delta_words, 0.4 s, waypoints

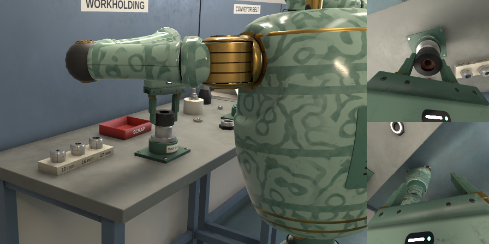R 356 156 1431, 0 100 0, 86 0 51, 110. L -43 314 1221, 0 100 1, -86 0 -51, 59. Base. Camera 422, 1 26 97, 100 -4 0

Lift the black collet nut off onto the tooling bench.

R right 0 tipaway 0 L right 3 near 1 ccw 49 tipright 1 close 10 B500500500
